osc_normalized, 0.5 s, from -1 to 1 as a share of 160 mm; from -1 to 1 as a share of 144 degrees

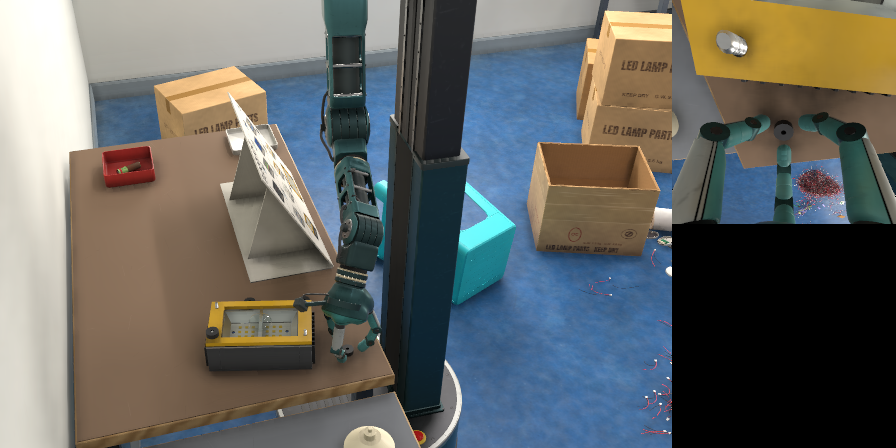R 166 375 21, 0 0 -100, -60 -80 0, 40, tips 0 -28 153, 25 14 152, -24 14 152. Base. Camera 463 1443 1117, -20 -79 -58, -97 25 0

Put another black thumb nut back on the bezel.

[0.000, -0.001, -0.010, 0.000, 0.000, 0.000, 0.55, 0.000, 0.032, 0.000, -0.028, -0.013, -0.001, 0.023, -0.012, -0.001, 0.000, 0.000, 0.000]
